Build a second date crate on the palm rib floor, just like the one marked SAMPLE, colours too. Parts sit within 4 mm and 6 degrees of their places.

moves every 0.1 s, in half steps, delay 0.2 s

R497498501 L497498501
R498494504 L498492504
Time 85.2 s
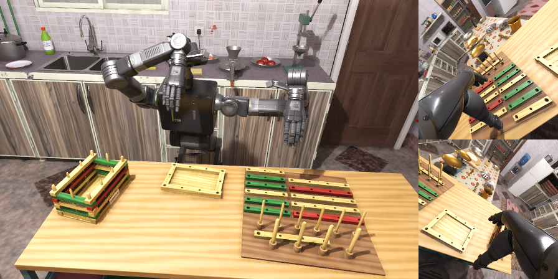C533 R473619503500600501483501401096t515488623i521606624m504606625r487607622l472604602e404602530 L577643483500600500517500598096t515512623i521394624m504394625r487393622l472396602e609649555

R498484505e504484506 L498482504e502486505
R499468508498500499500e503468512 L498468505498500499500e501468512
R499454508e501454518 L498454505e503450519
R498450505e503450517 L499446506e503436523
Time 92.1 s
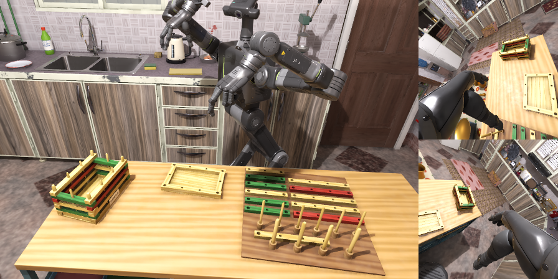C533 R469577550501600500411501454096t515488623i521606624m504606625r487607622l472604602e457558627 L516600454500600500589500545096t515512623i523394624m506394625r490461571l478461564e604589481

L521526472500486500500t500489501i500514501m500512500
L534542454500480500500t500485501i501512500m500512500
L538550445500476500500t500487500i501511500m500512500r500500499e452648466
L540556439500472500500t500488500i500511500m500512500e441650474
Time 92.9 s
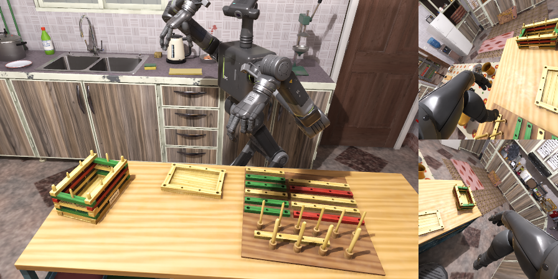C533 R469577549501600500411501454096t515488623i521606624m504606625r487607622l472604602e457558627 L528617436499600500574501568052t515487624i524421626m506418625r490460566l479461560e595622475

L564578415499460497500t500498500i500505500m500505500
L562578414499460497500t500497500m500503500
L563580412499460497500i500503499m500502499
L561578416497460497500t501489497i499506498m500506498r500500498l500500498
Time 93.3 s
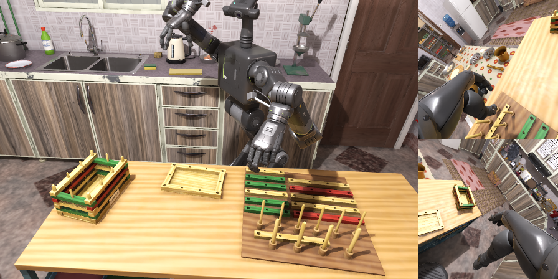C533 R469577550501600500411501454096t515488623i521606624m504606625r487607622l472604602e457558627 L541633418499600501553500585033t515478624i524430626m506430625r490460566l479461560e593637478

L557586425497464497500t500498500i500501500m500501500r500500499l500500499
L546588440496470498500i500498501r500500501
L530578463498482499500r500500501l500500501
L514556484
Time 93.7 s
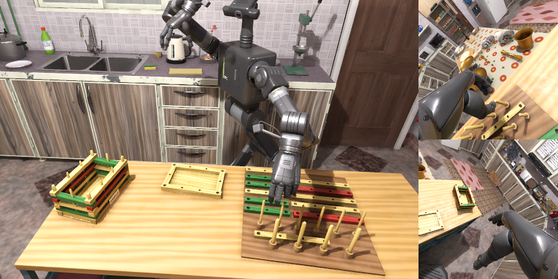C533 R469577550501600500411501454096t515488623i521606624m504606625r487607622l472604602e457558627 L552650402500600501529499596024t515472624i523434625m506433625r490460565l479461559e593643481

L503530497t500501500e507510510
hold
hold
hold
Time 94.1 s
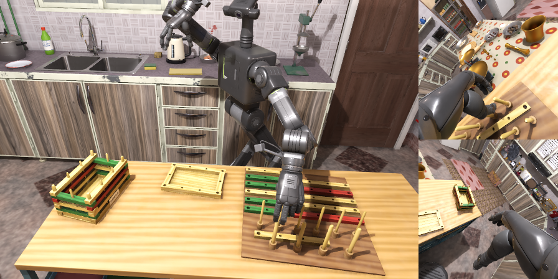C533 R469577550501600500411501454096t515488623i521606624m504606625r487607622l472604602e457558627 L555661398500600500524500597028t515475624i524432626m506432625r490460566l479461560e593648483

hold
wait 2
L500494504
hold
hold
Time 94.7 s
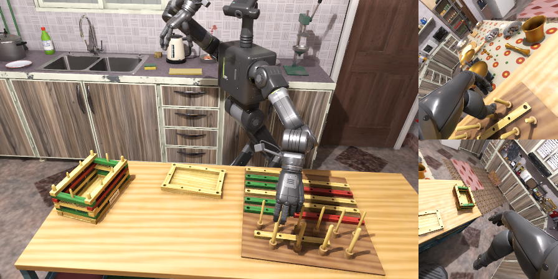C533 R469577550501600500411501454096t515488623i521606624m504606625r487607622l472604602e457558627 L555661398500600500524500597028t515475624i524432626m506432625r490460566l479461560e594648483

L499498502
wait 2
L499504502
L499518502
L499528502
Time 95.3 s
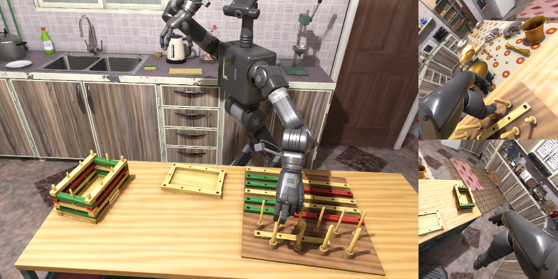C533 R469577550501600500411501454096t515488623i521606624m504606625r487607622l472604602e457558627 L555661398500600500524500597028t515475624i524432626m506432625r490460566l479461560e594648484

L499532502
L499530502
L501530503
L499520502
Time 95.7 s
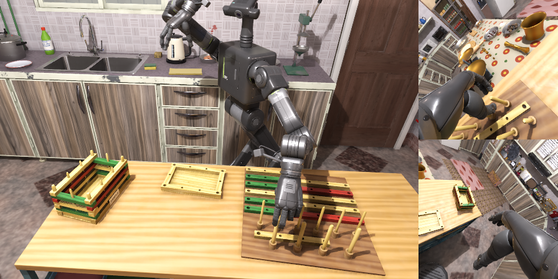C533 R469577550501600500411501454096t515488623i521606624m504606625r487607622l472604602e457558627 L555666398500600500524500597028t515475624i524432626m506432625r490460566l479461560e594650485

L499510502
hold
Lt500499500i500501500
Lt500495500i500506500m500505500
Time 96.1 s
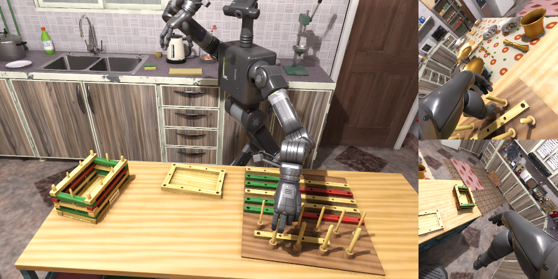C533 R469577550501600500411501454096t515488623i521606624m504606625r487607622l472604602e457558627 L555670398500600500524500597028t515475624i524432626m506432625r490460566l479461560e594653486

hold
Lt500495500i500506500m500505500
Lt500496500i500506500m500505500
Lt500496500i500506500m500505500
Lt500496500i500506500m500505500
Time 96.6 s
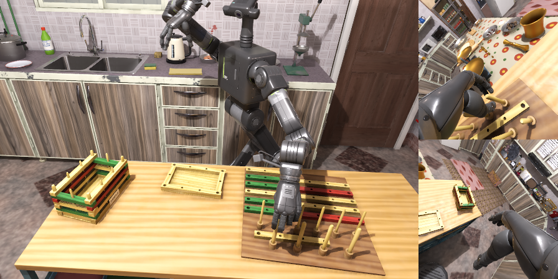C533 R469577550501600500411501454096t515488623i521606624m504606625r487607622l472604602e457558627 L555670398500600500524500597018t515470624i524438626m506437625r490460566l479461560e594653486

Lt500496500i500506500m500505500
Lt500496500i500506499m500505500
Lt499500500i500505499m500505500
Lt500496499i499503499m500501499
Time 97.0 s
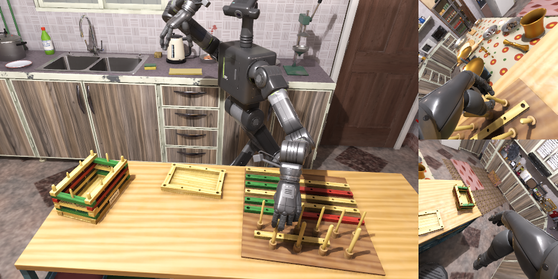C533 R469577550501600500411501454096t515488623i521606624m504606625r487607622l472604602e457558627 L555670398500600500524500597007t515466624i524445626m506443625r490460566l479461560e594653486

Lt501493498m500501498r500500498l500500498
Lt501493498r500500497
Li500503499m500503499r500500497l501500497
Lr500500497
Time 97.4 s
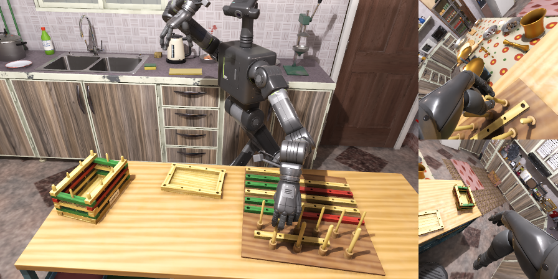C533 R469577550501600500411501454096t515488623i521606624m504606625r487607622l472604602e457558627 L555670398500600500524500597005t515466625i524447626m506444625r490460566l479461559e594653486

Lr500499498l500499498
hold
hold
L501466503t500494499r500499499l500500499
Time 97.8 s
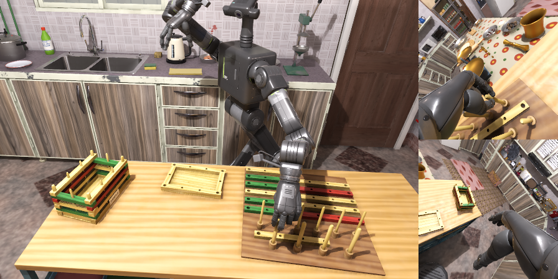C533 R469577550501600500411501454096t515488623i521606624m504606625r487607622l472604602e457558627 L555670398500600500524500597003t515465624i525448626m506444625r490460562l479460556e594653486

L498434505
L477406518500506500500r500499499
L452406535500512500500t501494498m500504498
L423432556500520500500
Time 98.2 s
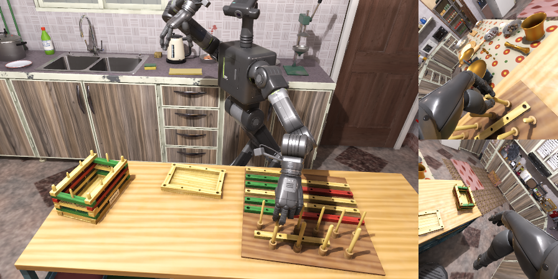C533 R469577550501600500411501454096t515488623i521606624m504606625r487607622l472604602e457558627 L555663399500600500524500597003t515464625i525448626m506444626r490459561l478460555e594650485

L400472572500528500500
L388496580500532500500
L385502582500532500500
L385504582502532501500
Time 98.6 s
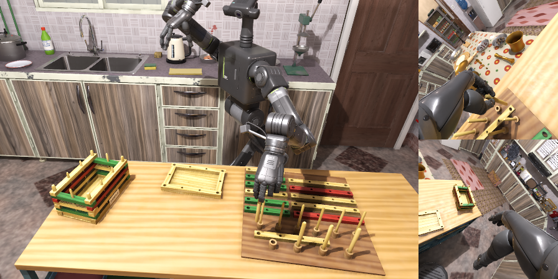C533 R469577550501600500411501454096t515488623i521606624m504606625r487607622l472604602e457558627 L538652410500600500539500592003t515464624i525448626m506444625r490458560l478460555e591646482

L385506582502532501500
L387506581501532503500
L389508582501532503500
L386508585502532501500
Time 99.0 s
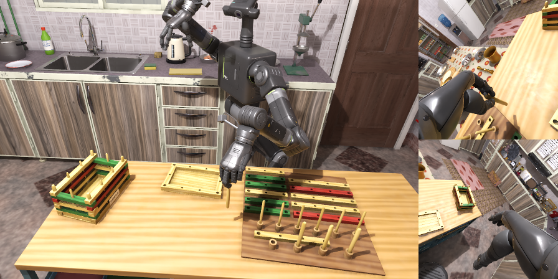C533 R469577550501600500411501454096t515488623i521606624m504606625r487607622l472604602e457558627 L515653427501600500558500581003t515464624i525448626m506444625r490458560l478460555e585648481

L387506581502530501500
L387504581499530502500
L387504583499532502500
L389504582501532503500
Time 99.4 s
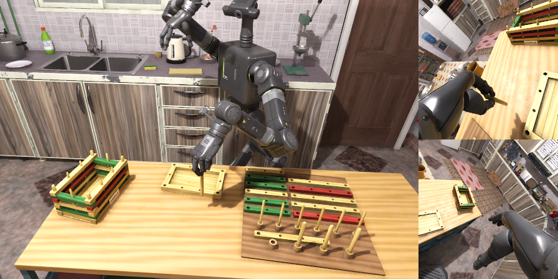C533 R469577550501600500411501454096t515488623i521606624m504606625r487607622l472604602e457558627 L492655443501600500575499567003t515464624i525448626m506444625r490458560l478460555e573650480

L389506582502532501500
L393512579500532500500
L401520574499530502500
L433534551499518502500
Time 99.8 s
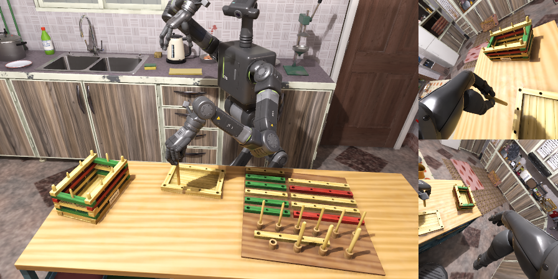C533 R469577550501600500411501454096t515488623i521606624m504606625r487607622l472604602e457558627 L470656459501600500588499548003t515464624i525448626m506444625r490458560l478460555e556652482

L469542526
L494530508
hold
L501498503
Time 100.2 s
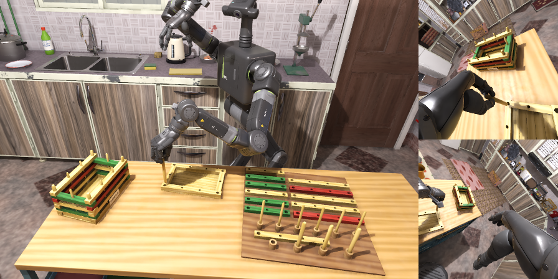C533 R469577550501600500411501454096t515488623i521606624m504606625r487607622l472604602e457558627 L458664468501600500592499538003t515464624i525448626m506444625r490458560l478460555e546655486

hold
hold
hold
hold
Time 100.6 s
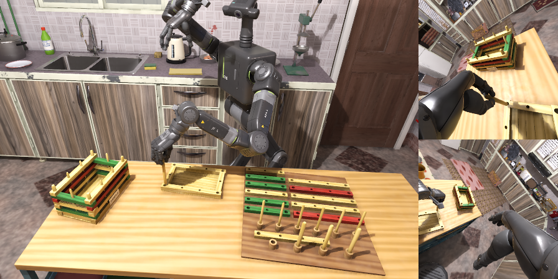C533 R469577550501600500411501454096t515488623i521606624m504606625r487607622l472604602e457558627 L458665468500600500592500539003t515464624i525448626m506444625r490458560l478460555e547656486

L504496502
hold
L503496503500502500500
hold
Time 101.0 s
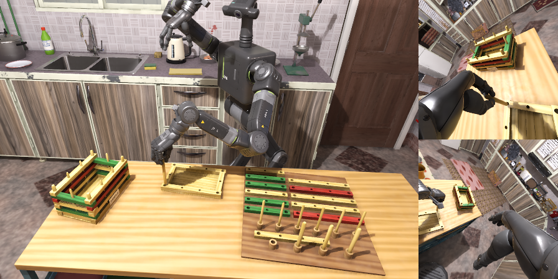C533 R469577550501600500411501454096t515488623i521606624m504606625r487607622l472604602e457558627 L458664468500600500592500539003t515464624i525448626m506444625r490458560l478460555e547656486

L501496503500500500500
hold
L499498502499500502500
L499502502498500504500
L499504502498500504500
L501504503
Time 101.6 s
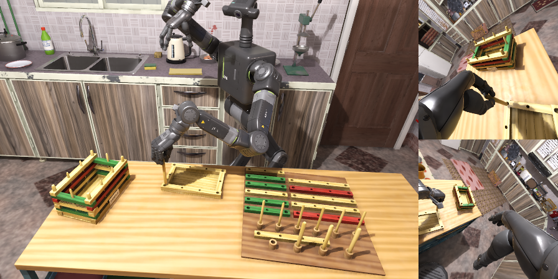C533 R469577550501600500411501454096t515488623i521606624m504606625r487607622l472604602e457558627 L458664468500600500592500538003t515464624i525448626m506444625r490458560l478460555e547656486

L501502503
hold
hold
hold
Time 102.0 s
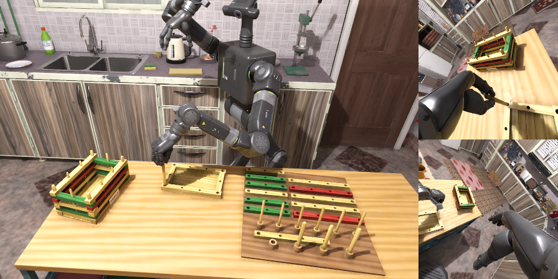C533 R469577550501600500411501454096t515488623i521606624m504606625r487607622l472604602e457558627 L458666468498600500592502538003t515464624i525448626m506444625r490458560l478460555e548657487

L498506504
L498516504
L500524504
L501522503
L501514503
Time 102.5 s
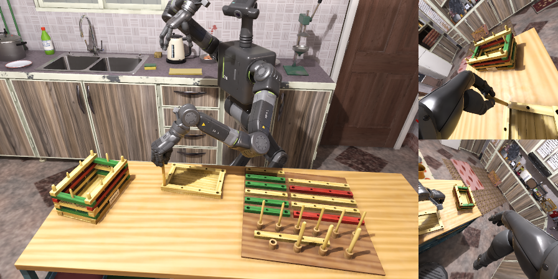C533 R469577550501600500411501454096t515488623i521606624m504606625r487607622l472604602e457558627 L457667468498600500592502538003t515464624i525448626m506444625r490458560l478460555e548657487

L501504503
hold
hold
Lt501497499i499501499m500502499
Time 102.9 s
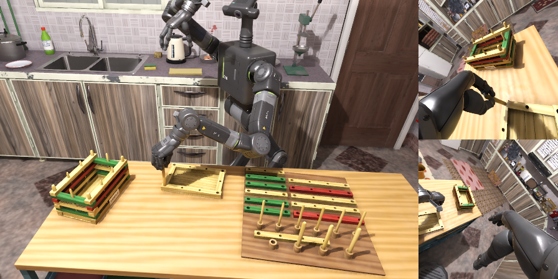C533 R469577550501600500411501454096t515488623i521606624m504606625r487607622l472604602e457558627 L457671468498600500592502538003t515464624i525448626m506444625r490458560l478460555e550659488

Lt499500500i500501500m500501500
Lt500501500i500499500m500499500
Lt500502500i500498500m500498500
Lt500502500i500497500m500497500
Lt500503500i500497500m500497500
Lt500507500i500488500m500492500r500500502l500500502
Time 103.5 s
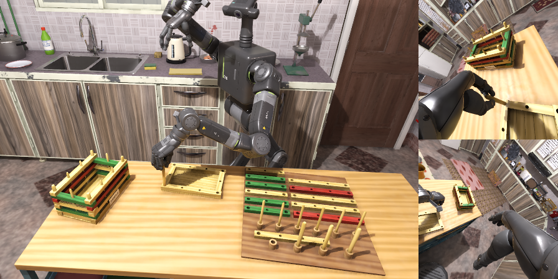C533 R469577550501600500411501454096t515488623i521606624m504606625r487607622l472604602e457558627 L457671468498600500592502538007t515466624i525446625m506443625r490458560l478460555e550659488

Lt500509500i500486500m500490500
Lt500506500i499489500l500500503
Lr500500502
hold
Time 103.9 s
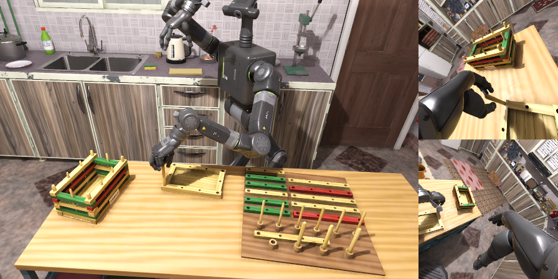C533 R469577550501600500411501454096t515488623i521606624m504606625r487607622l472604602e457558627 L457671468498600500592502538025t515474625i525434625m506433625r490458562l478460556e550659488

Lr500500502l501500501
L501490503
L501476503r500501501
L507458499l500501501
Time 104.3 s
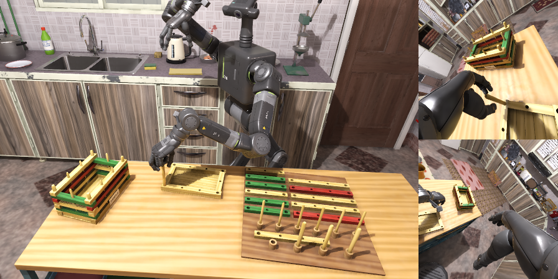C533 R469577550501600500411501454096t515488623i521606624m504606625r487607622l472604602e457558627 L457671468498600500592502538029t515475624i524431626m506431625r490458564l479460558e550659488

L519442491500496500500r500501501
L547444473500488500500
L584462450500478500500
L612482434500470500500
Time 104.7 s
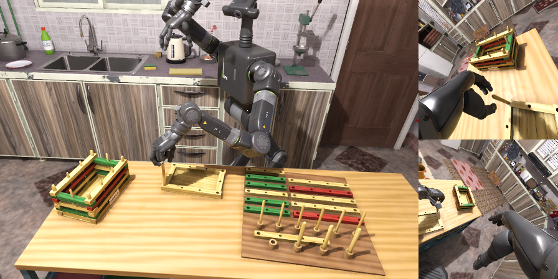C533 R469577550501600500411501454096t515488623i521606624m504606625r487607622l472604602e457558627 L460663467498600499592502540029t515475624i524431626m506431625r490459565l479461559e549656486

L620492431500468500500
L620496433501468498500
L618498430501468498500
L617498429501468498500
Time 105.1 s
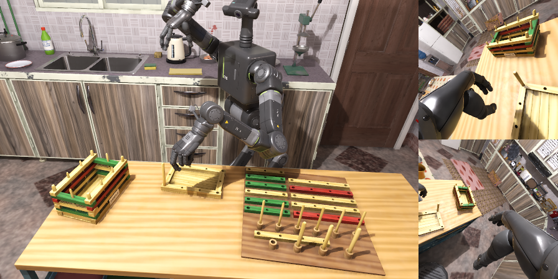C533 R469577549501600500411501454096t515488623i521606624m504606625r487607622l472604602e457558627 L482659453498600499582502557029t515475624i524431626m506431625r490460566l479461559e564654482

L618496430501468498500e579494509
L620496431501470498500e568498515
L622496427499468497500
L620496426499468497500
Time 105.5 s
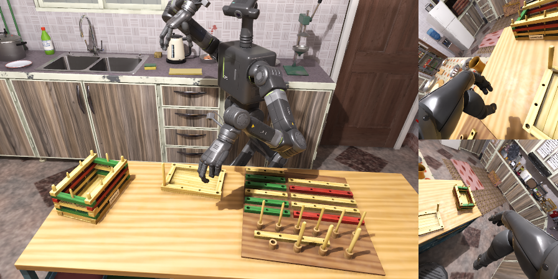C533 R469577550501600500411501454096t515488623i521606624m504606625r487607622l472604602e457558627 L506659438498600500567501574029t515475624i524431626m506431626r490460566l479461559e583652483

L619498428501468498500
L619498428501468498500
L620498426501468498500
L619498428499468497500
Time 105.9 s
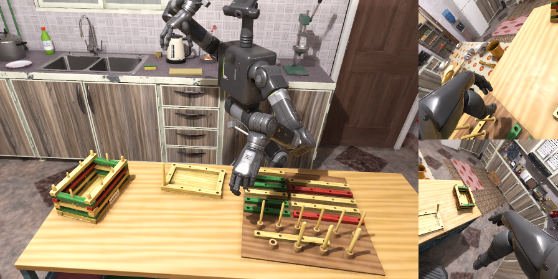C533 R469577550501600500411501454096t515488623i521606624m504606625r487607622l472604602e457558627 L530659423498600500549501587029t515475624i524431626m506431625r490460566l479461559e593652486

L620498426499468497500
L617498427499468497500
L617500427501468498500
L601504440501472498500
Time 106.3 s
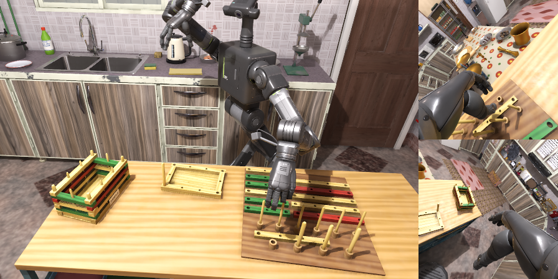C533 R469577550501600500411501454096t515488623i521606624m504606625r487607622l472604602e457558627 L555659408499600500528500596029t515475624i524431626m506431625r490460566l479461559e598652488

L577508455499480497500
L548510475499486497500
L519506491
hold
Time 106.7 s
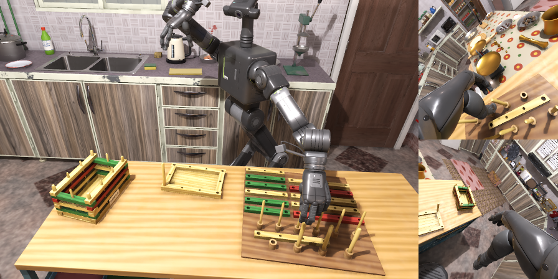C533 R469577550501600500411501454096t515488623i521606624m504606625r487607622l472604602e457558627 L574660396499600500512500599029t515475624i524431626m506431625r490460566l479461559e600648486

hold
hold
hold
L497500501
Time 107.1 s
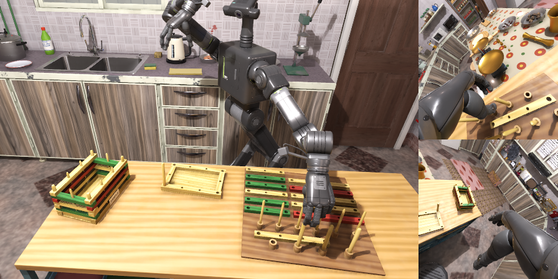C533 R469577550501600500411501454096t515488623i521606624m504606625r487607622l472604602e457558627 L575660395500600500510500600029t515475624i524431626m506431625r490460566l479461559e600647486

hold
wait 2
L498512504
L498526504
L498534504
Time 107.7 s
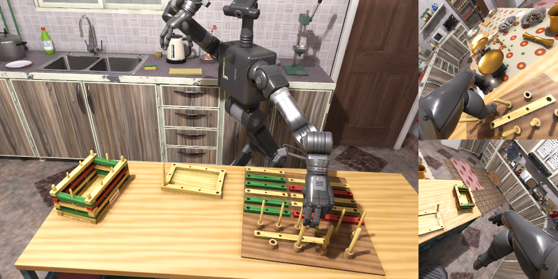C533 R469577550501600500411501454096t515488623i521606624m504606625r487607622l472604602e457558627 L575661395500600500510500600029t515475624i524431626m506431626r490460566l479461559e600647486

L497530501
L497530501
L499528502
L498518504
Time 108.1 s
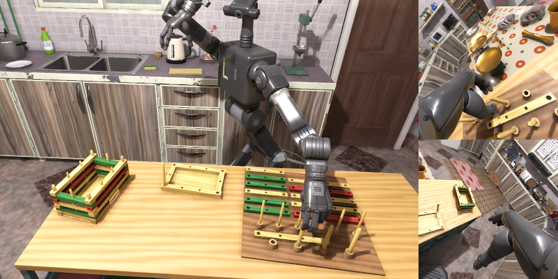C533 R469577550501600500411501454096t515488623i521606624m504606625r487607622l472604602e457558627 L575667395500600500510500600029t515475624i524431626m506431625r490460566l479461559e600651488

hold
hold
L499496502t500497500i500503500m500503500
Lt500495500i500505500m500505500
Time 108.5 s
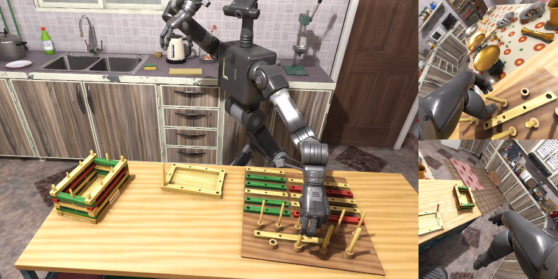C533 R469577550501600500411501454096t515488623i521606624m504606625r487607622l472604602e457558627 L575671396500600500510500600029t515475624i524431626m506431626r490460566l479461559e599653489

Lt500495500i500506500m500505500
Lt500495500i500506500m500506500
Lt500496500i500506500m500506500
Lt500495500i500506500m500506500
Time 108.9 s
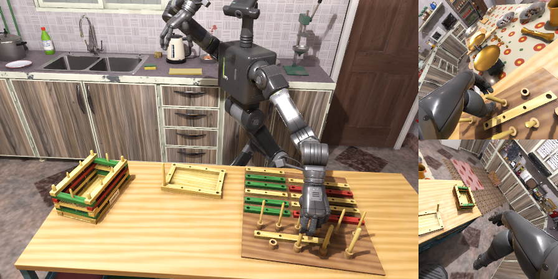C533 R469577550501600500411501454096t515488623i521606624m504606625r487607622l472604602e457558627 L575671395500600500510500600019t515471624i524437626m506436626r490460566l479461559e599653489

Lt500495500i500506500m500506500
Lt500495500i500506500m500506500
Lt500495500i500506500m500506500
Lt500496499i500502499m500502499
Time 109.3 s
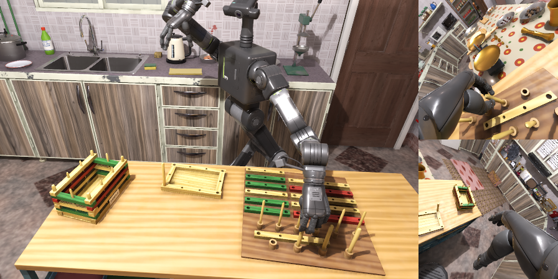C533 R469577550501600500411501454096t515488623i521606624m504606625r487607622l472604602e457558627 L575671395500600500510500600007t515465625i524444626m506444626r490460566l479461559e599653489

Lt500494497i499502498r500500498l500500498
Lm500502497r500500497l501500497
hold
Lt500495499r500500497l501499498
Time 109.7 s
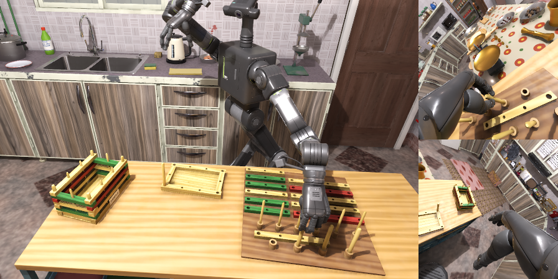C533 R469577550501600500411501454096t515488623i521606624m504606625r487607622l472604602e457558627 L575671395500600500510500600004t515464624i524445625m506444626r490460564l478461558e599652489

hold
hold
Lr499499498l500499499
L499492502
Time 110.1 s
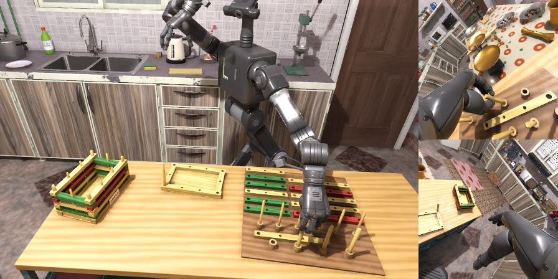C533 R469577550501600500411501454096t515488623i521606624m504606625r487607622l472604602e457558627 L575671395500600500510500600004t515464624i524445625m506444625r490460561l479460556e599653489

L499468502
L498434504
L495398507
L488376512e507438468
L470372528500504500500
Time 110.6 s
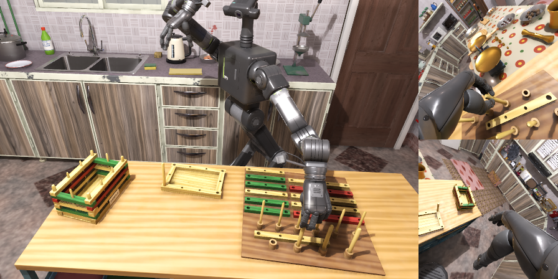C533 R469577550501600500411501454096t515488623i521606624m504606625r487607622l472604602e457558627 L575665396500600500510500600004t515464624i524445625m506444625r490459560l479459555e600650487

L454382545500510500500
L434406565500526500500
L419430580500542500500
L405460591500548500500
